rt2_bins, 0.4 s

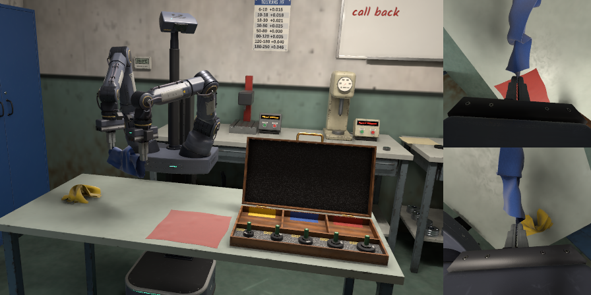R 439 -135 241, 0 0 -100, 85 -53 0, 2. L 561 62 240, 0 0 -100, -85 53 0, 2. Base. Camera 1871 603 636, -96 -17 -24, -18 98 3

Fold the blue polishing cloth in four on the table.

0 114 130 143 127 129 88 255 142 107 143 128 128 89 255 128 128 128
